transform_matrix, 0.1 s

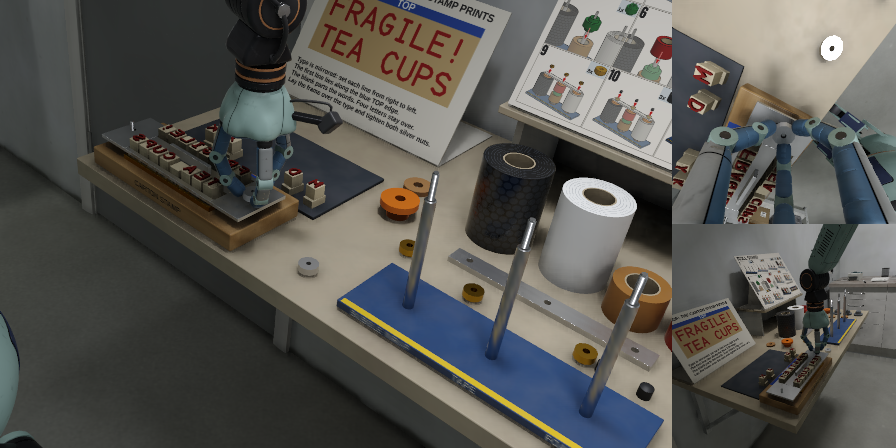R 362 -100 67, 0 0 -100, -100 1 0, 22, tips 0 -19 146, 16 9 146, -17 9 146. Base. Camera -232 -695 589, 66 50 -56, 66 -74 11
matrix: -0.006 -1.000 0.005 0.362 -1.000 0.006 0.001 -0.100 -0.002 -0.005 -1.000 0.067; gripper: 0.022; thumb: 0.000 -0.019 0.146; index: 0.016 0.009 0.146; middle: -0.017 0.009 0.146
base: 0.000 0.000 0.000

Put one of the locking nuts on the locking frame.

matrix: 0.172 -0.985 0.004 0.362 -0.985 -0.172 0.002 -0.100 -0.002 -0.005 -1.000 0.066; gripper: 0.027; thumb: 0.000 -0.022 0.146; index: 0.020 0.011 0.146; middle: -0.020 0.011 0.146
